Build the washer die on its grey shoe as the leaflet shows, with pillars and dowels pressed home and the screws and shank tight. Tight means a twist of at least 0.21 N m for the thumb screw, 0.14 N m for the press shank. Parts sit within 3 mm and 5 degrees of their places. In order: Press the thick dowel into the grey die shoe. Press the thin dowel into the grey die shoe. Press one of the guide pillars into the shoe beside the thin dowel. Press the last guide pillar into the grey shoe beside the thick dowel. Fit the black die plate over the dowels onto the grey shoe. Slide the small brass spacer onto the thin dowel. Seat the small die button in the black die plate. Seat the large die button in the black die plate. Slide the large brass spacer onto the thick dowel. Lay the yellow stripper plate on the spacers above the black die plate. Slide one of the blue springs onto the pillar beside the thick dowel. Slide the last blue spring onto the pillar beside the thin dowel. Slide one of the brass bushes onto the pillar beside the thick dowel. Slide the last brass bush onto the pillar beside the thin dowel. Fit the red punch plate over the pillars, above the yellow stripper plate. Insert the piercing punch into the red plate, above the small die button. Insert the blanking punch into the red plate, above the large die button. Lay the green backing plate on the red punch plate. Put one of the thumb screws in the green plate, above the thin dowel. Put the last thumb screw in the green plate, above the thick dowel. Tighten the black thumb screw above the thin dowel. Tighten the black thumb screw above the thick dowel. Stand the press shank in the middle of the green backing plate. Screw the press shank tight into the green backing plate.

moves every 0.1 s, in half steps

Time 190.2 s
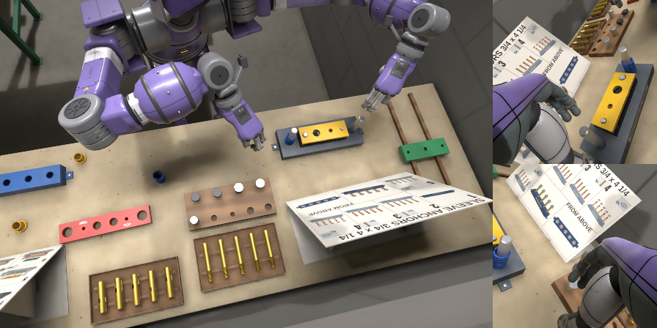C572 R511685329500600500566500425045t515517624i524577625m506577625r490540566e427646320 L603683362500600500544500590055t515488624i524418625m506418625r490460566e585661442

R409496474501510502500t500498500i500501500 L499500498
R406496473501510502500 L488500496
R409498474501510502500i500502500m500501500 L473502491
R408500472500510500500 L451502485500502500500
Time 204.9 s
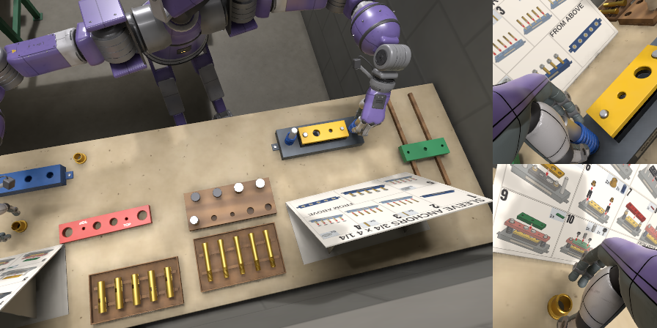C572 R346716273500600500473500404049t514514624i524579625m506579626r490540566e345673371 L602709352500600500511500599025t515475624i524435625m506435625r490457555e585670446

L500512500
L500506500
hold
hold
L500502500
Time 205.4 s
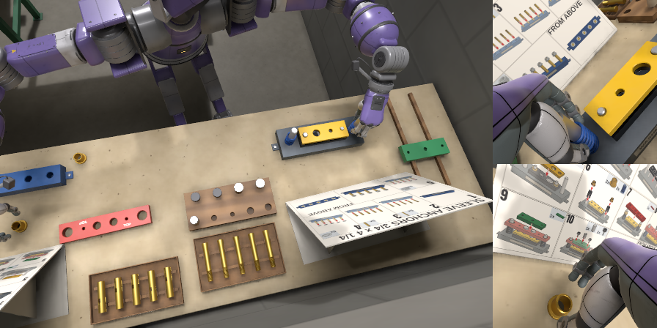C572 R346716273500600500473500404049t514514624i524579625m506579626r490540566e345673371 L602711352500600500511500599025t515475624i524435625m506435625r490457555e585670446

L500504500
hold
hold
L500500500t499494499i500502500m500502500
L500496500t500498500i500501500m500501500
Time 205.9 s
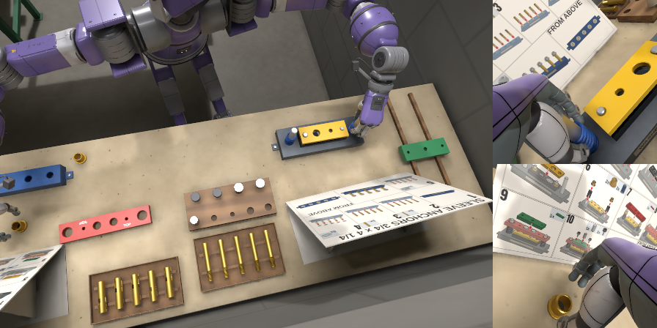C572 R346716273500600500473500404049t514514624i524579625m506579626r490540566e345673371 L602711352500600500510500599025t515475624i524435625m506435625r490457555e585670446

Lt500501500i500499500m500499500
L500496500t500501500
Lt500502500i500498500m500498500
Lt500502500i500497500m500498500
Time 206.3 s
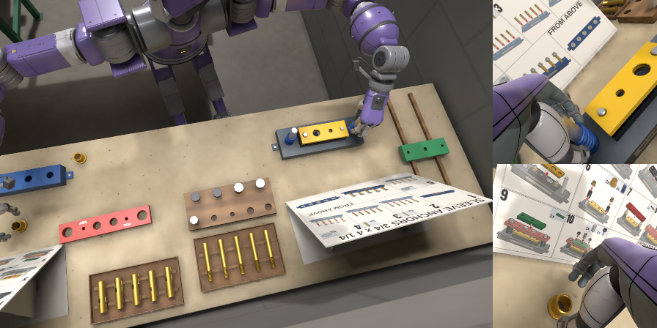C572 R346716273500600500473500404049t514514624i524579625m506579626r490540566e345673371 L602710352500600500510500599029t514477624i524434625m506433626r490457555e585670446

Lt500505500i500492500m500493500r500501502
Li500492500m500492500r500501505
Lr500502507
Lt501501500r500502506
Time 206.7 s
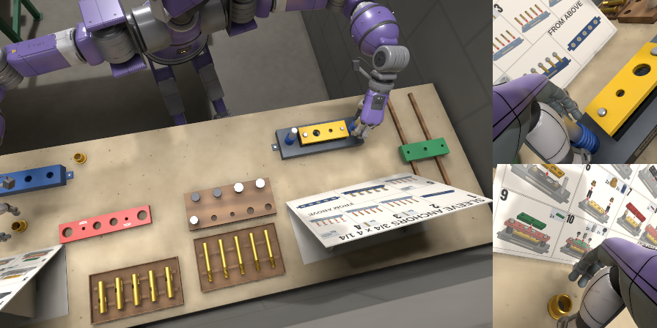C572 R346716273500600500473500404049t514514624i524579625m506579626r490540566e345673371 L602710352500600500510500599041t514482624i524425625m506425626r490459560e585670446

R500504500t501501500i500499500m500499500 L500494500r500501505
R501512502 L500484500
R501520502t500502500 L498468501r500500502
R498524501t500507499i499497500m500497499r500500499 L498450501e502484496
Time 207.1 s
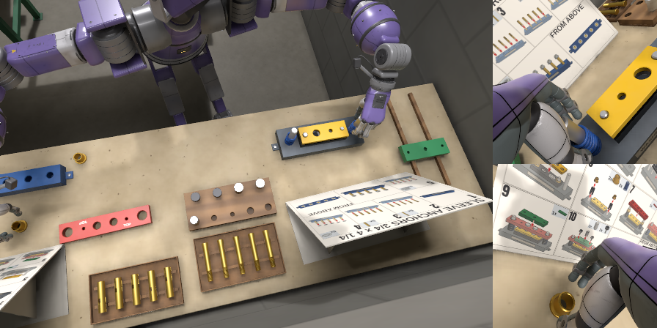C572 R346719273500600500473500404048t515515624i524578625m506578625r490540566e344673371 L601707352500600500510500599042t515482624i524425625m506424626r490460565e585670446

R498522501t500501500i500499500m500499500r500499500 L499438498r500500501
R501522502t500504500i500497500m500497500r500500499 L501430497
R503518501t500498500i500499500m500500501r500500501 L500434500
Rt500499500 L502436508500506500500
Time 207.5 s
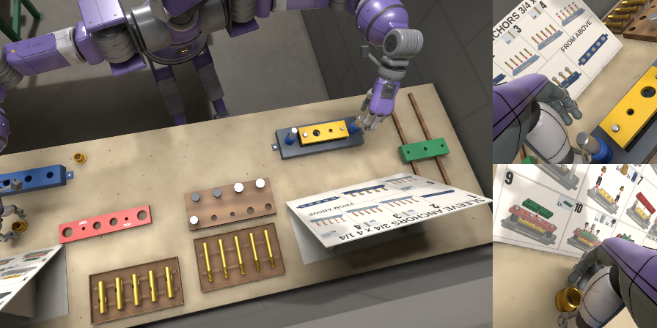C572 R347723273500600500473500404041t515519624i524575625m506576625r490540566e344672372 L601693352500600500510500599042t515482624i524425625m506424626r490460566e585667443

Ri500501500m500501500 L509444518500512500500t500502500i500498500m500498499
L515448528500522500500
L517454536500526500500t500503500i500497500m500497500
L519458535500526500500
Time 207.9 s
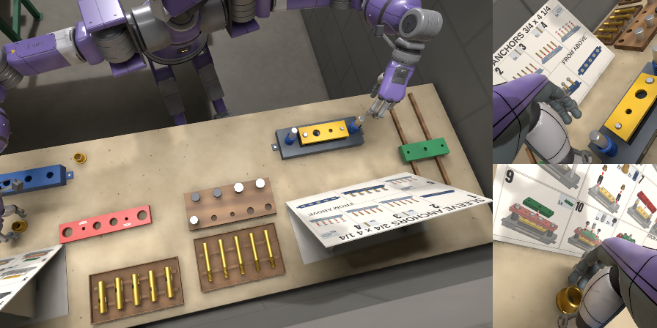C572 R347723273500600500473500404044t515518624i524576625m506577626r490540567e344672372 L604682357500600499524501597046t515484624i524423625m506422625r490460566e585664441

L517468527502522499500t500502500i500498500
L513476520502516499500
L509486511500510500500
hold
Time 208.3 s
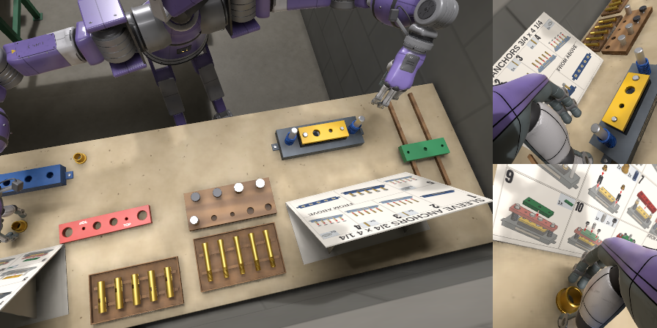C572 R347723273500600500473500404044t515518624i524576625m506577626r490540567e344672372 L606677362500600499535500594049t515485624i524421625m506421625r490460566e585663439

hold
L500500500
hold
Rt500505500i500495500m500495500
hold
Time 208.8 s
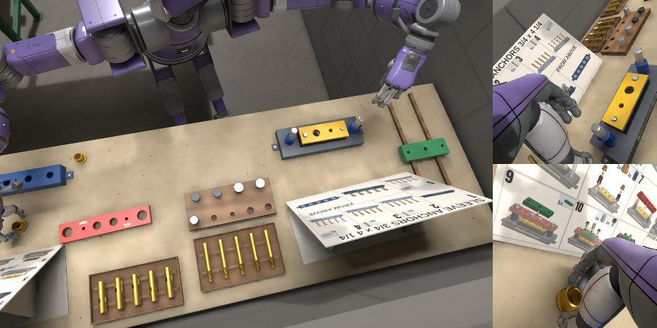C572 R347723273500600500473500404039t515520624i524574625m506574626r490540567e344672372 L607677362500600499536501593050t515486624i524421625m506421625r490460566e585663439

Ri500495500m500495500
Rt500503500i500495500m500495500
Rt500503500i500496500m500495500
Rt500503500i500495500m500494500
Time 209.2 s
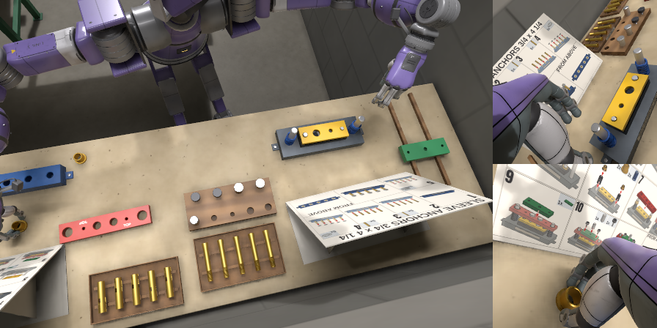C572 R347723273500600500473500404029t515524624i524568625m506568626r490540567e344672372 L607677362500600499536501593050t515486624i524421625m506421625r490460566e585663439

Rt500503500i500495500m500494500
Rt500504500i500495500m500494499
Ri500495500m500499499
Rt499500500i500499500m500499499
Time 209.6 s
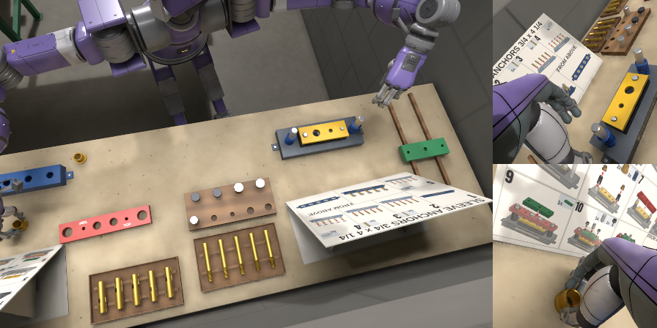C572 R347723273500600500473500404023t515525625i524563626m506564625r490540567e344672372 L607677362500600499536501593050t515486624i524421625m506421625r490460566e585663439

Rt500505499i499499499m500497499r500500499
Rt501508498i499498499m500495499r500500497
hold
Ri500497500r500500497
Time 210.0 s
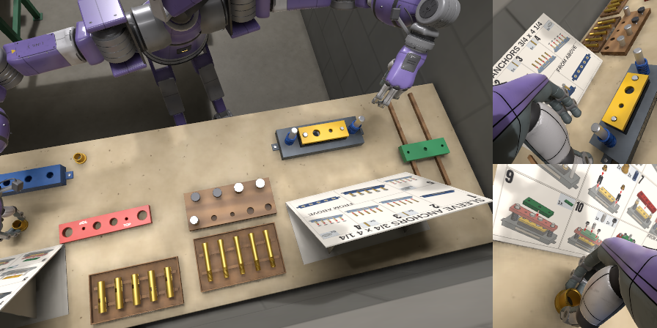C572 R347723273500600500473500404022t516526624i523564625m506564626r490540564e344672372 L607677362500600499536501593050t515486624i524421625m506421625r490460566e585663439

Ri500496499r500500497
Rt500506499r500500497
Rr500500497
R500496500
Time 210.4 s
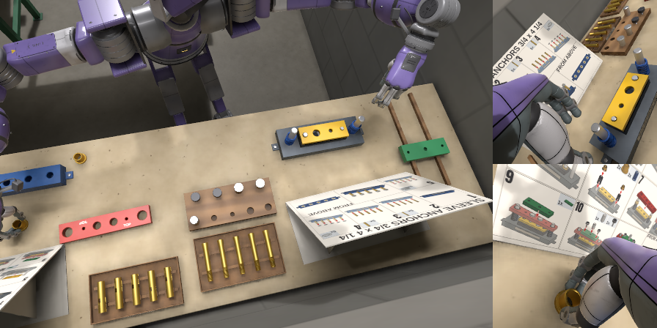C572 R347723273500600500473500404022t515526624i524563625m506563625r490540560e344672372 L607677362500600499536501593050t515486624i524421625m506421625r490460566e585663439

R499486498t500507499i499498500r500501498
R501476497
R502468499
R506456501t500508498r500501499e500506500
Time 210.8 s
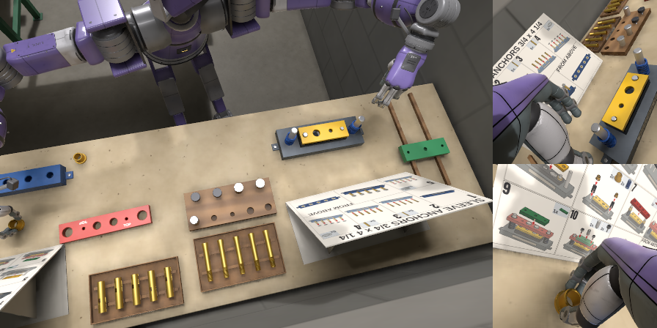C572 R347718273500600500473500404022t515526625i523563626m506563626r490541558e344672371 L607677362500600499536501593050t515486624i524421625m506421625r490460566e585663439

R509440504t500509498i500496499r500501498 Le498494501
R513428506i500496498m500495498
R517418508500498500500t500510498i499495498m500494498r500501499 L500498500500500500500
R527424514500496500500r500501499
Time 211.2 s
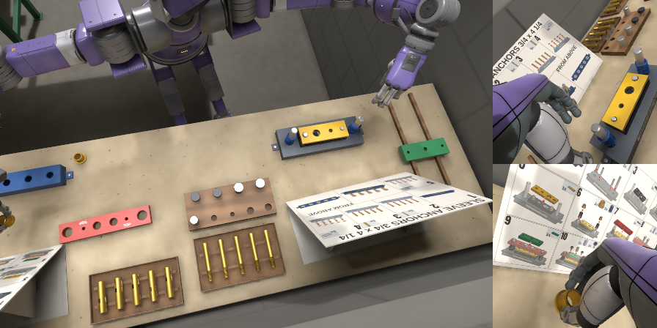C572 R350703275500600500473500404021t515526624i524563625m507563626r490543556e345672371 L607677362500600499536501593050t515486624i524421625m506421625r490460566e585662439

R542438514500492500500i499496499
R558454518501486502500
R574468525503482501500e501504497
R582482530502480499500e500506500
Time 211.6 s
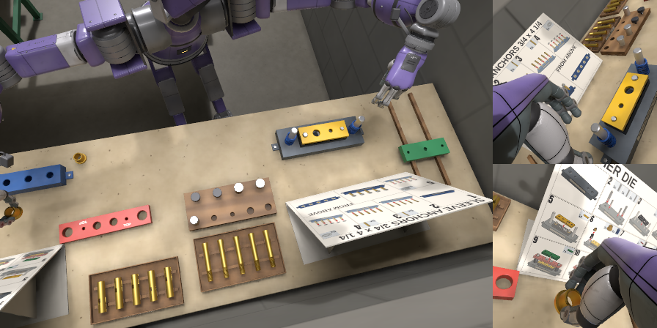C572 R362694279499600500483500401021t515527625i523563625m507563626r490543556e345672370 L607677362500600500536500593050t515486624i524421625m506421625r490460566e585662439

R586488529502478499500e500504500
R588490528500478500500e501498497
R590492529500476500500e501498494
R589492530501476497500e502498492
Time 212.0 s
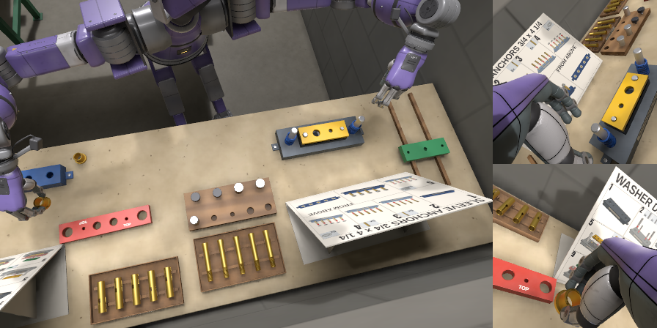C572 R378693284499600500497500400021t515527625i523563625m507563626r490543556e345672370 L607677362500600500536500593050t515486624i524421625m506421625r490460566e585662439

R586490529502478499500e503498486
R590490532502478499500
R592490531500476500500
R590490529500476500500
